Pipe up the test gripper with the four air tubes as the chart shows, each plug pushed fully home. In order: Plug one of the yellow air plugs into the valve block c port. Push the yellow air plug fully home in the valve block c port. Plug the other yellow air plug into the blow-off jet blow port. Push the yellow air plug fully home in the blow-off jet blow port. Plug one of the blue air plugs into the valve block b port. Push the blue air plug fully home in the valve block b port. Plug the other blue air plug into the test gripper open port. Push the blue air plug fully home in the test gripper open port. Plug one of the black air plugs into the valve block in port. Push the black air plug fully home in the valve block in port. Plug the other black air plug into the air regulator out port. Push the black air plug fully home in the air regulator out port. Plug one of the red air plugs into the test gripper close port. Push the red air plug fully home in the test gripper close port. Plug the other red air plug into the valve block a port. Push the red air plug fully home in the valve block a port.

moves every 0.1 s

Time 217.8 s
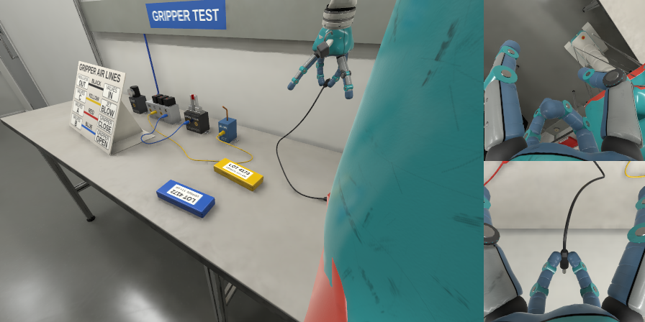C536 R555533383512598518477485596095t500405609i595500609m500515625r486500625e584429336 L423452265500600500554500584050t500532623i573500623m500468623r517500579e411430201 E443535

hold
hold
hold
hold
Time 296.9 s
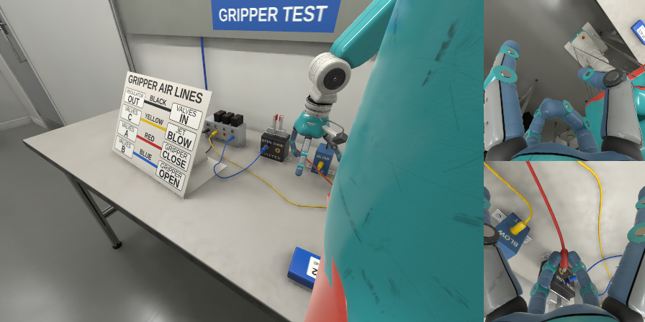C536 R544575364496600509407493536095t500405609i595500609m500515626r485500626e590464347 L423453265500600500555500584050t500532623i573500623m500468623r517500579e413431200 E443535

B534500499
B527500500
B519500500
B512500500
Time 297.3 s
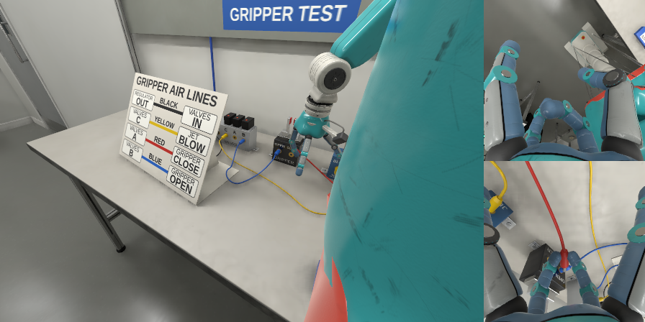C536 R544575364496600509407493536095t500405609i595500609m500515626r485500626e589464348 L423453265500600500555500584050t500532623i573500623m500468623r517500579e412431200 E443535

hold
hold
hold
hold
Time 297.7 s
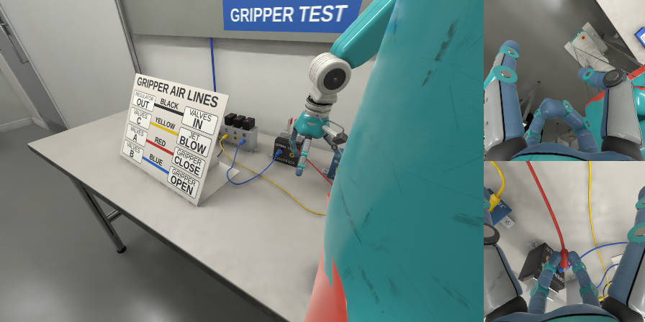C536 R544575364496600509407493536095t500405609i595500609m500515626r485500626e588464348 L423453265500600500555500584050t500532623i573500623m500468623r517500579e410431201 E443535

hold
hold
hold
R500499500500501500500
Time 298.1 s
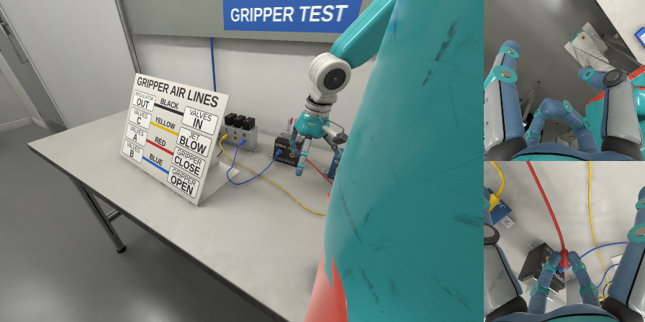C536 R544575364496600509407493536095t500405609i595500609m500515626r485500626e588464348 L423453265500600500554500584050t500532623i573500623m500468623r517500579e411431201 E443535

R498500501500504500500
R495500502500508500500
R493500504500512500500
R493501506500515500500
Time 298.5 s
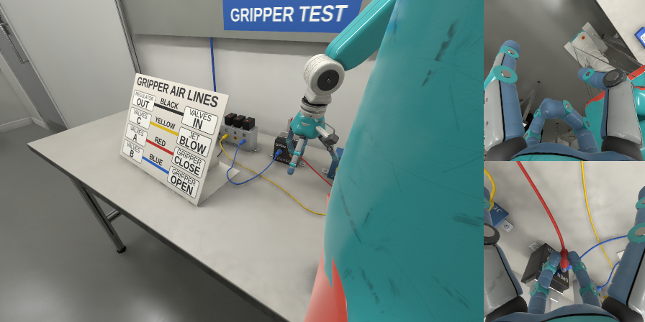C536 R541576366497600509413493549095t500405609i595500609m500515626r485500626e588467349 L423453265500600500554500584050t500532623i573500623m500468623r517500579e411431201 E443535

R493503506500516500500
R494504507500516500500
R494504506500516500500
R495504507500515500500
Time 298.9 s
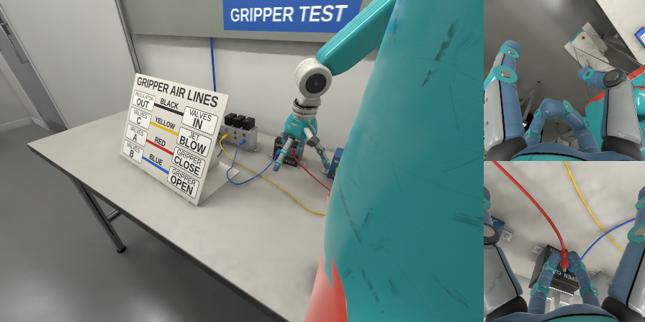C536 R538578369500600509427494568095t500405609i595500609m500515626r485500626e587472350 L423453265500600500554500584050t500532623i573500623m500468623r517500579e411431201 E443535

R495505506500515500500
R496505506500516500500
R497506506499516501500
R498506506499516501500
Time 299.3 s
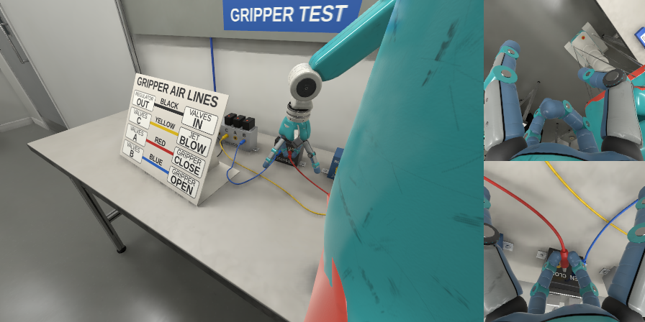C536 R537582372501600508445494584095t500405609i595500609m500515626r485500626e586477350 L423453265500600500554500584050t500532623i573500623m500468623r517500579e411431201 E443535

R498507507500516500500
R499508506500516500500
R500508507500516500500
R500508507500515500500
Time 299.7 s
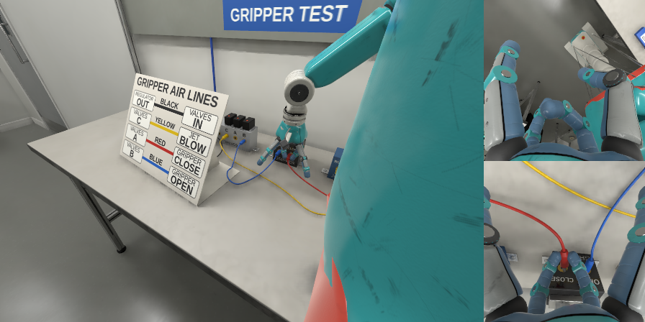C536 R536586375503600507467494594095t500405609i595500609m500515626r485500626e584483350 L423453265500600500554500584050t500532623i573500623m500468623r517500579e411431201 E443535

R500507506500512501500
R501504504500508500500
R501502501500504500500
hold
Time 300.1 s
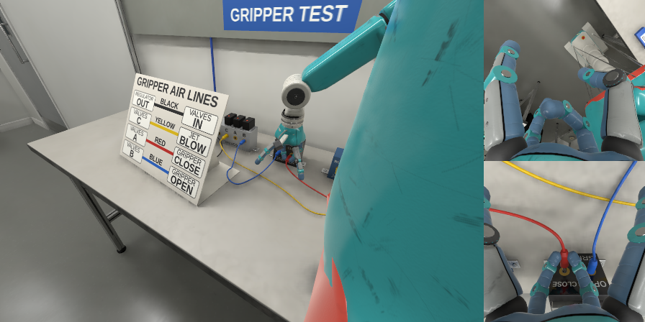C536 R536588376504600506477495597095t500405609i595500609m500515626r485500626e583486350 L423453265500600500554500584050t500532623i573500623m500468623r517500579e411431201 E443535

hold
hold
R502499501
R502499502
R502500503
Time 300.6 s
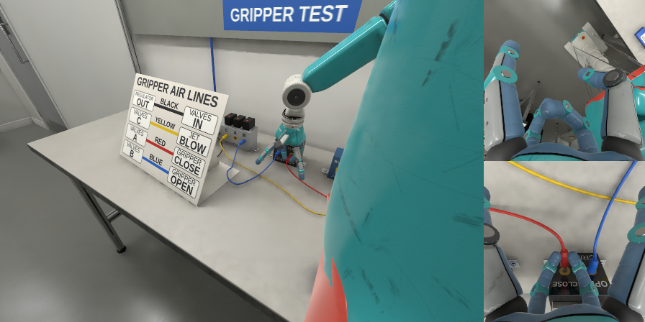C536 R537588377504600507477494597095t500405609i595500609m500515626r485500626e583486350 L423453265500600500554500584050t500532623i573500623m500468623r517500579e411431201 E443535

R502500503
hold
hold
hold
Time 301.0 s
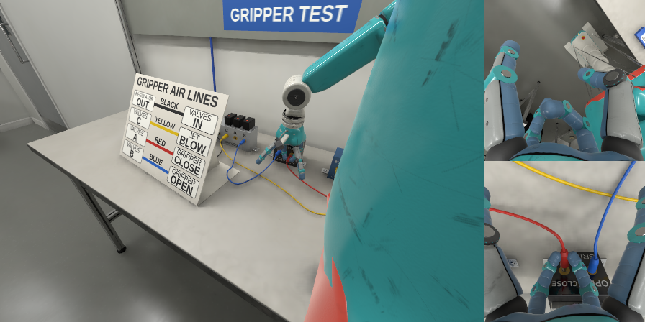C536 R537589378504600507477494597095t500405609i595500609m500515626r485500626e583486350 L423453265500600500554500584050t500532623i573500623m500468623r517500579e411431201 E443535

hold
R501499500
R501500500
R502500501
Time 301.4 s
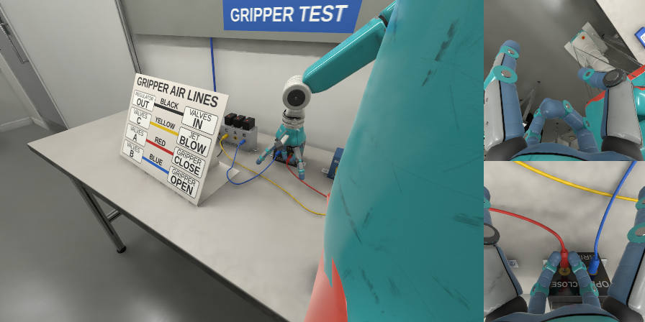C536 R537589378504600507477494597095t500405609i595500609m500515626r485500626e583487350 L423453265500600500554500584050t500532623i573500623m500468623r517500579e411431201 E443535

hold
hold
hold
hold
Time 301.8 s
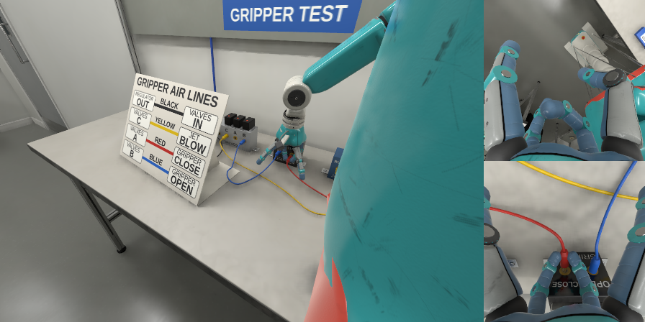C536 R537589378504600507477494597095t500405609i595500609m500515626r485500626e583487350 L423453265500600500554500584050t500532623i573500623m500468623r517500579e411431201 E443535

hold
R500498500
hold
hold
